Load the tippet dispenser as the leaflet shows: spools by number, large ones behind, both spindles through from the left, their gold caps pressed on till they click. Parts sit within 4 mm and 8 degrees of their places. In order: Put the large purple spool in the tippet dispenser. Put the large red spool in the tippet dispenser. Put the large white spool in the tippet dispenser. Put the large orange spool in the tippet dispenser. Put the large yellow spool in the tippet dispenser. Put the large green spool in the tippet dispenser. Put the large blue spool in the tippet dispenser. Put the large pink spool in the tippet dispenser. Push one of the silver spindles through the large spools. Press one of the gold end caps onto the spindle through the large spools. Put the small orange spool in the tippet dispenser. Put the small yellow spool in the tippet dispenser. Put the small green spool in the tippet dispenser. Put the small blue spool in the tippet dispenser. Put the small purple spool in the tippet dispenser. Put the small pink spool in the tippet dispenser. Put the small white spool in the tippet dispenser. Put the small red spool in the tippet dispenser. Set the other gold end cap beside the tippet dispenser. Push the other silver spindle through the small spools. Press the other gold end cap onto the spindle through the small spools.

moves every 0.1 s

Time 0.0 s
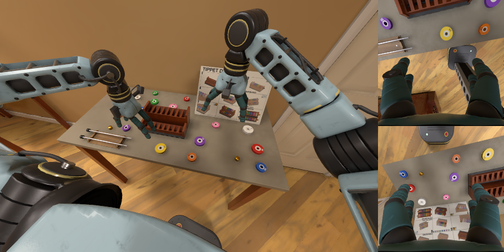C549 R530573329500600500408500540112t519434631i519566631m481566631r481434631e573549275 L450591326500600499592499460112t519566631i519434631m481434631r481566631e387533282 E524549

R501499498 L500499498
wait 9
B502503501
B507510505
B514520510
B521530514
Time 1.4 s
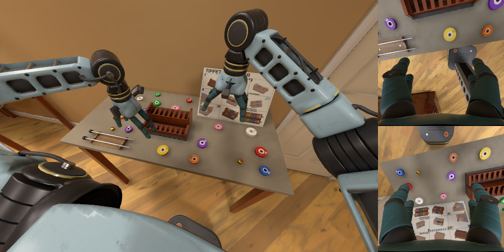C549 R529573330500600500408500540112t519434631i519566631m481566631r481434631e573549275 L449590327500600500592500460112t519566631i519434631m481434631r481566631e387534283 E524549

B527540518
R496501503 B531548522
B535553525
B537556526
B538557527
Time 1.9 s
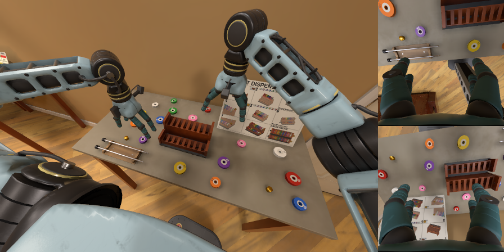C549 R529573329500600500408500540112t519434631i519566631m481566631r481434631e575549271 L449591326500600499592499460112t519566631i519434631m481434631r481566631e389533280 E524549

L501499498 B537557526
B535554525
B532549523
B528541520
B522533515
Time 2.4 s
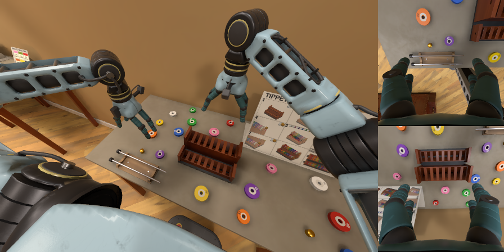C550 R530573329500600500408501540112t519434631i519566631m481566631r481434631e576549271 L450591325501600499592499460112t519566631i519434631m481434631r481566631e389533279 E524549

B516523511
B509513506
hold
hold
hold
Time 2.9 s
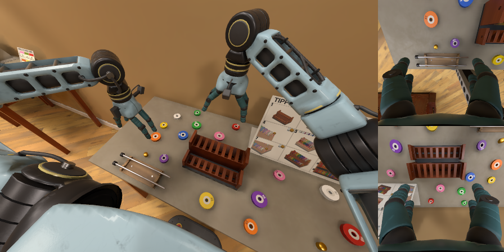C549 R530573329500600500408500540112t519434631i519566631m481566631r481434631e574549275 L450591325500600499592500460112t519566631i519434631m481434631r481566631e387533282 E524549

hold
hold
R499501500
R501505498e500505500 L500504498e500506501
R502512497e500513500 L501512497e500514501
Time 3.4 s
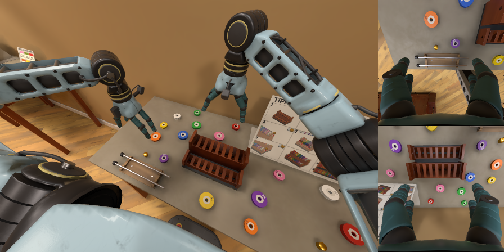C550 R530574329500600500408500540112t519434631i519566631m481566631r481434631e574549274 L450591326500600499592499460112t519566631i519434631m481434631r481566631e387533282 E524549

R502521497e499521500 L501522497e500522501
R501528499e499527500 L501528499e500526501
R500529499e499528500 L500528499e500528501
R500524499e498525500 L500523499e500527501
R500514498 L500514498
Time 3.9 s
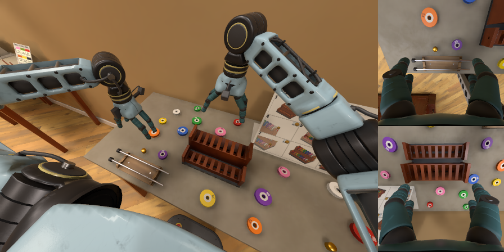C550 R530574329500600500408500540112t519434631i519566631m481566631r481434631e574548274 L450592326500600499592499460112t519566631i519434631m481434631r481566631e387533282 E524549

hold
hold
hold
hold
E499500
E486505
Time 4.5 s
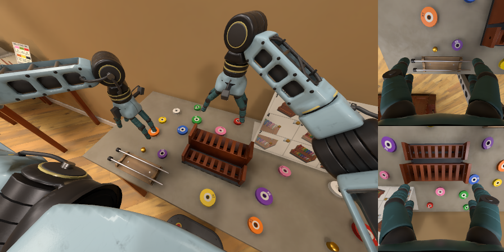C550 R529574329500600500408500540112t519434631i519566631m481566631r481434631e573549275 L449592326500600499592499460112t519566631i519434631m481434631r481566631e387534282 E524549

E460516
E431527
E414534
E418531
E444522
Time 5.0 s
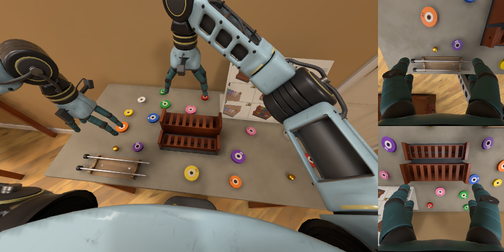C557 R493571335500600500400500506112t519434631i519566631m481566631r481434631e553547299 L420589305501600499600499494112t519566631i519434631m481434631r481566631e375531243 E504557

hold
hold
hold
hold
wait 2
R509500495498504502500
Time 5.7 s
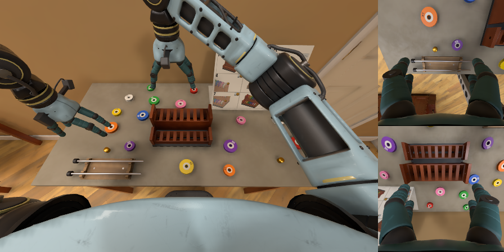C559 R487571335500600500400500500112t519434631i519566631m481566631r481434631e549546303 L415588300501600499600499500112t519566631i519434631m481434631r481566631e375530235 E500558

R518500490497508504500t500501500i500499500m500499500r500501500e523503503
R528500485495512506500t500504501i500493502m500493502r500507502e539503503
R535501482493515507500t500502500i500498500m500498500r500502500e550499501
R539502480491518508500t500505501i500492502m500492502r500508502e557499497
R541505479490519509500t500501499i500500499m500500499r500500499e560499493
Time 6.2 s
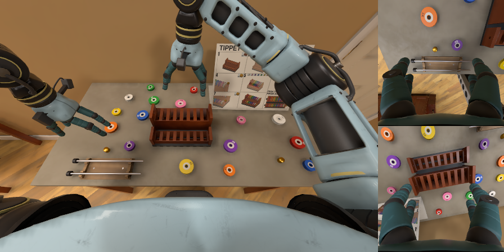C559 R498571329490599493402492519105t519439632i519560632m481560632r481440632e564547303 L415588300501600499600499500112t519566631i519434631m481434631r481566631e375530235 E500558

R540508479489520509500t500505501i500492502m500492502r500508502e561499488
R539508479489520509500t500501499i500501498m500501498r500499498
R538509480489520509500t500505501i500493501m500493501r500507501e555509481
R537510480489520510500t500500499i500501498m500501498r500499498
R537510481489520510500t500505501i500494501m500494501r500506501
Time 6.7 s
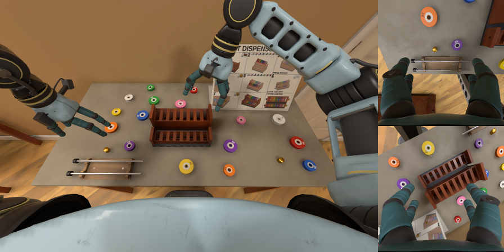C559 R513575321473595485414483548097t519442632i519556632m481556632r481444632e588549297 L415588300501600499600499500112t519566631i519434631m481434631r481566631e375530235 E500558

R536511481489520509500t500499499i500503499m500503499r500497499
R535512482490520509500t500504501i500494501m500494501r500506501
R534513483490520509500t500500499i500501499m500501499r500499499
R532515484490520509500t500504501i500494501m500494501r500506501
R531516484490520509500t500501499i500501499m500501499r500499499
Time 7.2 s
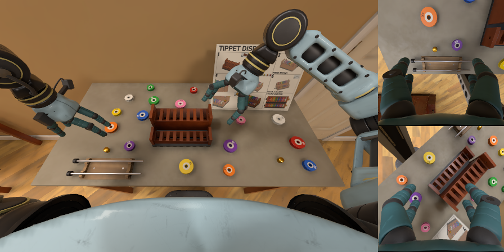C559 R526580314456588483434481573090t519446632i519553632m481553632r481447632e607556283 L415588300501600499600499500112t519566631i519434631m481434631r481566631e374530235 E500558

R530517485490520509500t500505501i500492501m500493501r500507501
R530518485490520509500t500501499i500501499m500501499r500499499
R529521486490520510500t500505500i500492500m500492500r500508500
R528525487490520510500t500500499i500502499m500501499r500499499
R526532488490520509500t500505500i500493500m500493500r500507500
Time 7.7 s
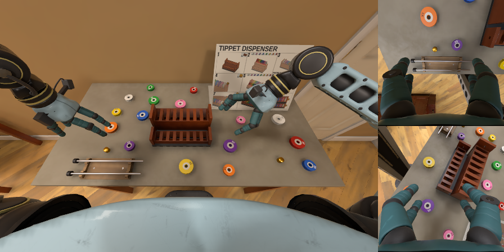C559 R537589309439578486461485591082t519450631i519549632m481549632r481451632e621558263 L415588300501600499600499500112t519566631i519434631m481434631r481566631e374530235 E500558

R525538489490520509500t500499500i500503499m500503499r500497499
R524545489491520509500t500503500i500496500m500496500r500504500
R523549490491519509500t500500499i500501499m500501499r500499499
R520548491492518508500t500504500i500494500m500494500r500506500
R517545493493516507500t500500499i500501500m500501500r500499500
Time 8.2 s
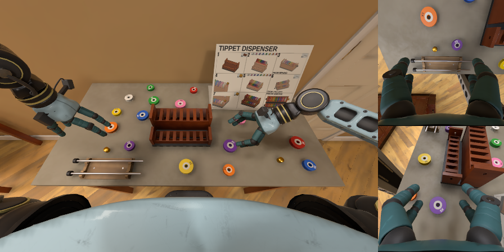C559 R546607305427568495489495599076t519453631i519545632m481545631r481455632e626554246 L414588300501600499600499500112t519566631i519434631m481434631r481566631e374531235 E500558

R513537495494513505500t500501500i500501500m500501500r500499500
R510528496496510504500t500499500
R506517497
hold
hold
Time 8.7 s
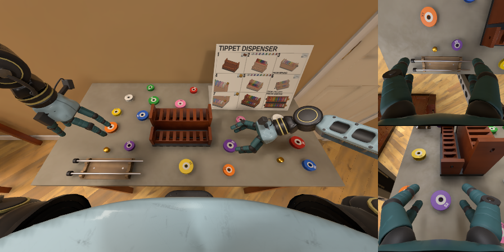C559 R549617304423564500500499600078t519452631i519547631m481547631r481453631e627553242 L415588300501600499600499500112t519566631i519434631m481434631r481566631e374531235 E500558

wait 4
R499499498
hold
hold
R500499499
hold
hold
R500502499499500503500
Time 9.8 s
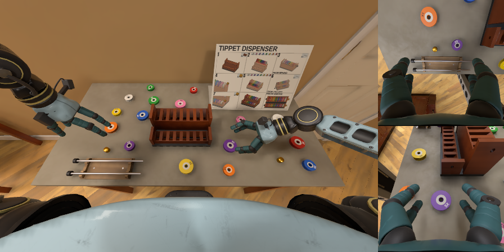C559 R549616304424564500500499600078t519452631i519547631m481547631r481453631e627553242 L414588300501600499600499500112t519566631i519434631m481434631r481566631e374531235 E500558

R500506499499500506500
R500511500500500510500
R499514500500501512500
R499516500500501514500
R498517500500501515500
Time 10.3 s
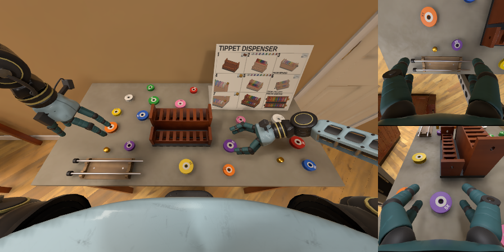C559 R548620304416554500500500600078t519452631i519547631m481547631r481453631e626556244 L415588300501600499600499500112t519566631i519434631m481434631r481566631e374531235 E500558

R499517499501500515500
R499516499501500515500
R499513499500500512500
R499510499500501509500
R499506499
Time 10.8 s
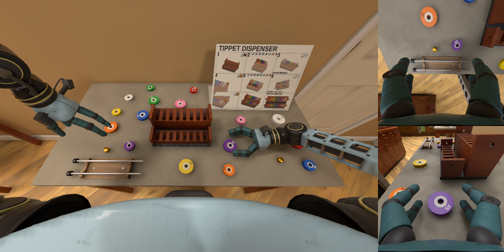C559 R548626305407536500500500600078t519452631i519547631m481547631r481453631e625563247 L414588300501600499600499500112t519566631i519434631m481434631r481566631e374531235 E500558

R499503499
hold
R500500499500500500500
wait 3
R500500499
R500501499
hold
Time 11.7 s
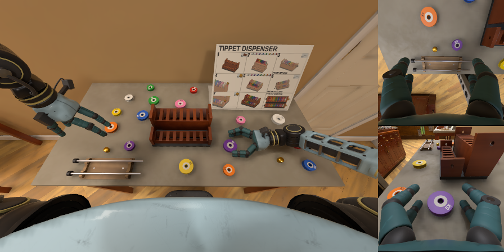C559 R548627304406534501501500600078t519452631i519547631m481547631r481453631e625564247 L415588300501600499600499500112t519566631i519434631m481434631r481566631e374531235 E500558

R500501499
R500501499
R500501499
R500501499
R500501499
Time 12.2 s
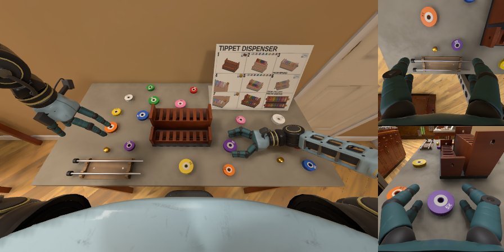C559 R548628304406534501501500600078t519452631i519547631m481547631r481453631e624564247 L415588300501600499600499500112t519566631i519434631m481434631r481566631e374531235 E500558

R500501499
R500501499
R501501499
R500501499
R500501499
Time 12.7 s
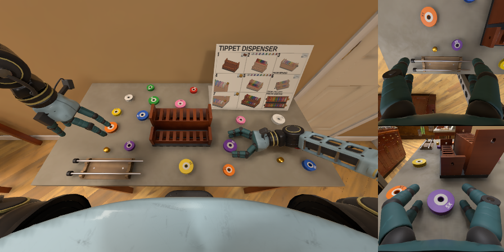C559 R548628304406534501501500600078t519452631i519547631m481547631r481453631e624564247 L415588300501600499600499500112t519566631i519434631m481434631r481566631e374531235 E500558

hold
R500501500
hold
R500501499
hold
hold
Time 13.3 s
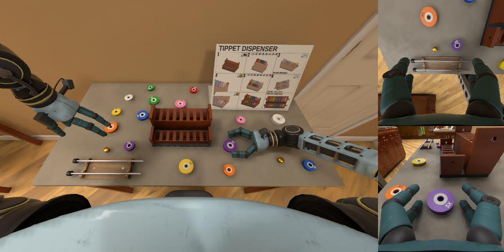C559 R548629304406534501501500600078t519452631i519547631m481547631r481453631e624565248 L415588300501600499600499500112t519566631i519434631m481434631r481566631e374531235 E500558

hold
R500498499t500505500i500496500m500496500r500504500
R500497499t500507500i500491500m500491500r500509500
Rt500517499i500476498m500475498r500525498
R500498499t500528495i500459490m500459490r500541490
Rt500503500i500499499m500499499r500501499
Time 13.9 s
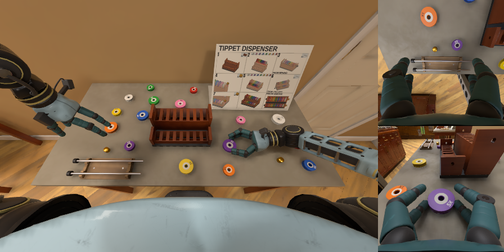C559 R548628304406534501501500600038t519470630i519525630m481532631r481468631e624564247 L415588300501600499600499500112t519566631i519434631m481434631r481566631e374531235 E500558

Rt500494501i500510501m500503500r500496500
Rm500504500
hold
hold
hold
Rt500494500i500507500m500506500r500494500
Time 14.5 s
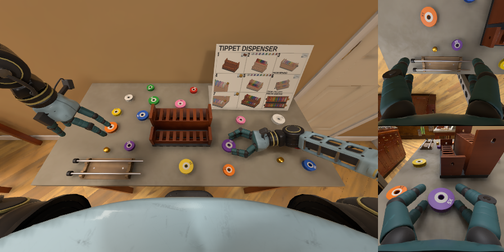C559 R548628304406534501501500600054t519465631i519535631m481535631r481465631e624564247 L415588300501600499600499500112t519566631i519434631m481434631r481566631e374531235 E500558

Rt500493500i500508500m500507500r500493500
Ri500506500
Ri500503500r500497500
hold
R497500500
R494500500
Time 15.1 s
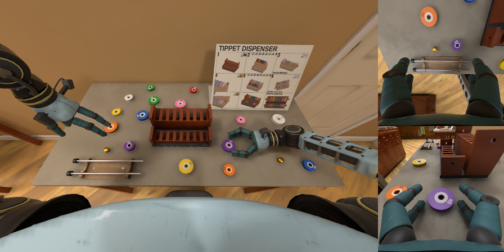C559 R548628304406534501501500600067t519458631i519541631m481542631r481458631e624564247 L415588300501600499600499500112t519566631i519434631m481434631r481566631e374531235 E500558

R492501500
R491501499
hold
R496500498
hold
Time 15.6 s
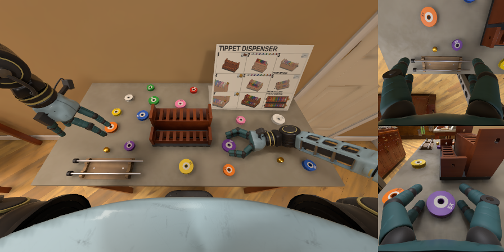C559 R545629304406534501501500600067t519458631i519541631m481542631r481458631e624566248 L415588300501600499600499500112t519566631i519434631m481434631r481566631e374531235 E500558

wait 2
Rt500501500i500499500m500498500r500501500
Rt500506500i500491500m500491500r500509500
Rt500505500i500495500m500495500r500505500
R499499499t500505500i500496500m500496500r500504500
Rt500510499i500485498m500484498r500515498
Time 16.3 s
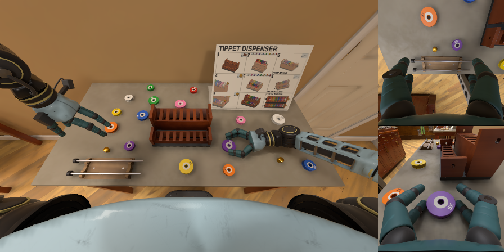C559 R545629304406534501501500600057t519463631i519536631m481537631r481463631e624566248 L415588300501600499600499500112t519566631i519434631m481434631r481566631e374531235 E500558

Rt500518497i500472494m500471494r500528494
Rt500499500i500502500m500500501r500501500
Rm500501500
Rm500501500
hold
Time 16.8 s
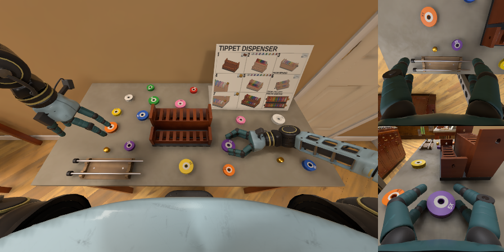C559 R544629304406534501501500600050t519466631i519533631m481537631r481464631e624566248 L415588300501600499600499500112t519566631i519434631m481434631r481566631e374531235 E500558

hold
Rm500498500
R500499500
R500496500
R500492499m500497499
R500488498
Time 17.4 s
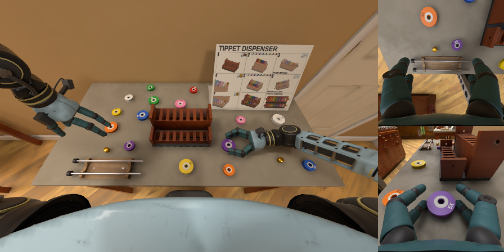C559 R544628304406534501501500600054t519465631i519535631m481537631r481464631e624565248 L414588300501600499600499500112t519566631i519434631m481434631r481566631e374531235 E500558

R500486498r500502499
R499485499
R500487500
R499489500m500497500r500503500
R500493499
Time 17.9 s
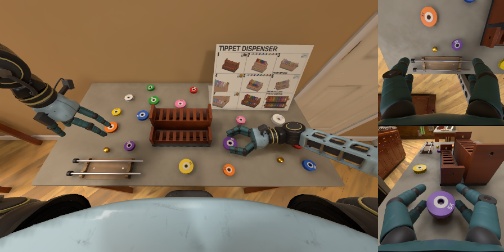C559 R544622304406535501501500600054t519465631i519535631m481536631r481463631e625562247 L414588300501600499600499500112t519566631i519434631m481434631r481566631e374531235 E500558

R500496499
hold
R500499499r500504500
Rm500497500
Rm500497500
R500498499m500496501
R500493501500500497500
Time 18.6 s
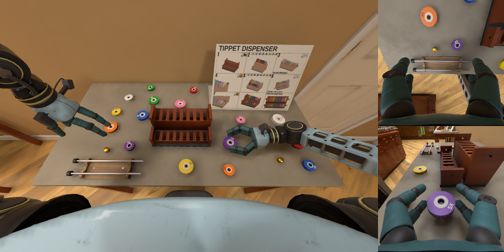C559 R544621304406534501501500600054t519465631i519535631m481536631r481464631e625562246 L415588300501600499600499500112t519566631i519434631m481434631r481566631e374531235 E500558

R499486503500500493500r500504500
R498478505500499488500
R497473507500499484500
R496469509500500482500
R494468509500500481500m500496499
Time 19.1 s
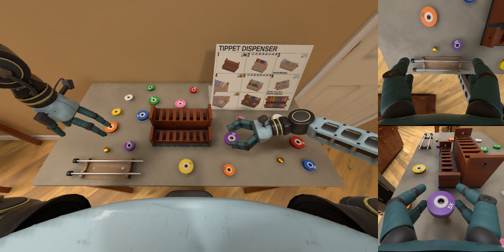C559 R544614307413550500500500600054t519465631i519535631m481536632r481464631e626557245 L414588300501600499600499500112t519566631i519434631m481434631r481566631e374531235 E500558

R492469510500500480500
R492471510500500480500
R491474511500500480500m500496499
R490476511500500480500e494503527
R489480511500500480500r500505500
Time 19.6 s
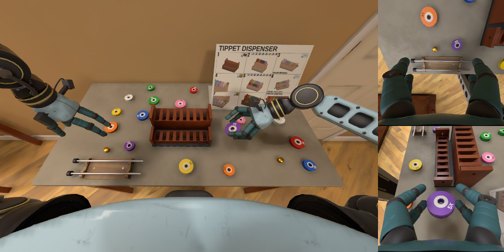C559 R540602311431572499500500600054t519465631i519535631m481536631r481464631e625557251 L415588300500600499600500500112t519566631i519434631m481434631r481566631e374531235 E500558

R487482511501500479500
R484485512501500479500
R481486513501500480500
R476488514500500480500m500495500
R471488515500500480500
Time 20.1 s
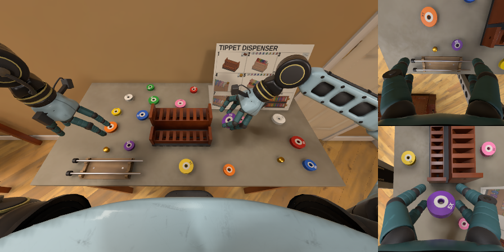C559 R534596317455589499499500600054t519465631i519535631m481536631r481465631e618558269 L415587300500600499600500500112t519566631i519434631m481434631r481566631e374530235 E500558

R467489516501500480500
R464490516501500480500
R462492516501500480500
R461493515501500480500
R460495515501500480500
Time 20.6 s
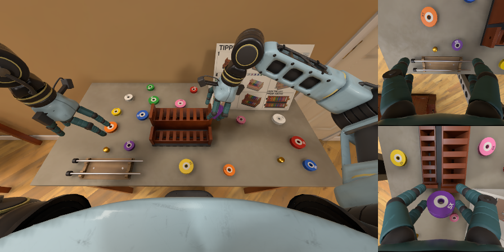C559 R520593324483598499499501600054t519465631i519535631m481536631r481464631e597555291 L415588300500600499600500500112t519566631i519434631m481434631r481566631e375530235 E500558

R460496514501500480500
R461498514501500480500
R463500513501500480500e431477520
R466507512501500480500m500495499e433476513
R470515510501500482500e437478507
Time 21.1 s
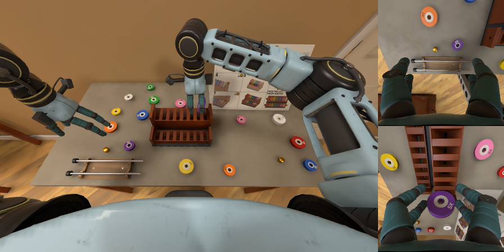C559 R505592330513599499500501600054t519465631i519535631m481536631r481464631e569547303 L415587300500600499600500500112t519566631i519434631m481434631r481566631e375530235 E500558

R477521507501499485500r500504499e448486502
R483524505501499488500
R488522503501499491500
R491518501500500493500
R495512500
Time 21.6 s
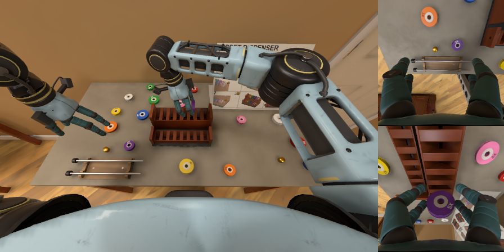C559 R498601333531595500499501600054t519465631i519535631m481535631r481464631e551544303 L415587300501600500600499500112t519566631i519434631m481434631r481566631e375530235 E500558

Rm500496500
hold
Rr500505500
Rm500496500
hold
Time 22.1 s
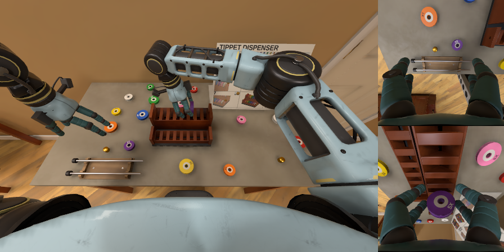C559 R497602333532595500500501600054t519465631i519535631m481536631r481465631e550545303 L415587300501600499600499500112t519566631i519434631m481434631r481566631e375530235 E500558

hold
hold
R502500499
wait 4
R501501499
R502503498
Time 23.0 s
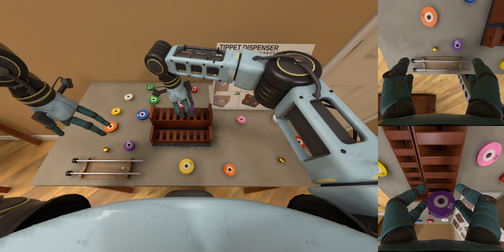C559 R497602333532595500500501600054t519465631i519535631m481536631r481465631e550545303 L415587300501600499600499500112t519566631i519434631m481434631r481566631e375530235 E500558

R502505498
R501506498
R501507498
R500507499
R500506499
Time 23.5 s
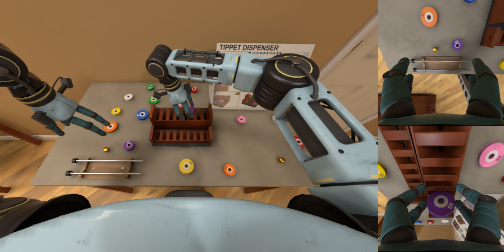C559 R497605333532595500500501600054t519465631i519535631m481536631r481465631e550546303 L415587300501600499600499500112t519566631i519434631m481434631r481566631e375530235 E500558

R501505499
R501505499
R501505499
hold
hold
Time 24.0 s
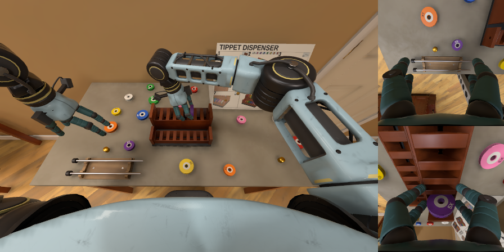C559 R497608333532595500500501600054t519465631i519535631m481536631r481465631e550548303 L415587300501600499600499500112t519566631i519434631m481434631r481566631e375530235 E500558

hold
Rt500494500i500506500m500501500r500498500
Rt500492500i500510500m500504500r500495500
Ri500510500m500506500r500493500
Ri500504500m500506500r500494500
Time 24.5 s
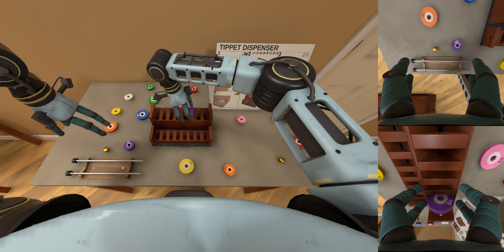C559 R497608333532595500500501600070t519458631i519544631m481540631r481460631e550548303 L415587300501600499600499500112t519566631i519434631m481434631r481566631e375530235 E500558

hold
Ri500499500
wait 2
R501489499t500499500i500501500m500502500r500499500
R501478499e500487499
R501465499r500499500
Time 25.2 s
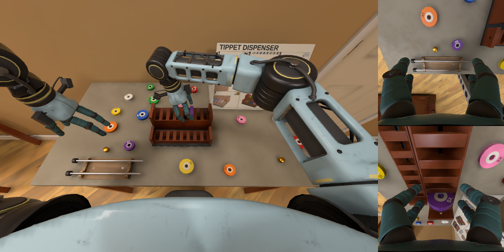C559 R497605333532595500499501600071t519456631i519544631m481543631r481457631e550546303 L415587300501600499600499500112t519566631i519434631m481434631r481566631e375530235 E500558

R503458499501501501500e503469497
R509462498504504506500
R519471496507507512500
R533481494509509516500
R546485491509510517500e577493491
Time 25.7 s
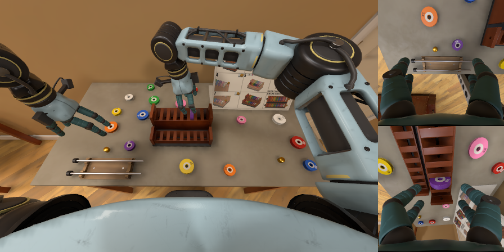C559 R502592332522597505506494600072t519456631i519544631m481544631r481457631e562537302 L415588300501600499600499500112t519566631i519434631m481434631r481566631e375530235 E500558

R555488489509510517500
R559491488508510516500
R559493488508509515500
R558496489507509514500
R558498490507509514500
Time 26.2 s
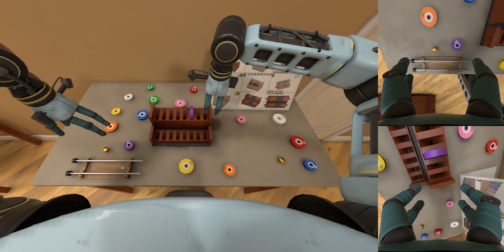C559 R524588329500599516521484596072t519456631i519544631m481544631r481457631e595538292 L415587300501600499600499500112t519566631i519434631m481434631r481566631e375530235 E500558

R558499489507509514500
R559501489508509515500
R559502488509510516500
R560503487509510516500
R560504485509510516500
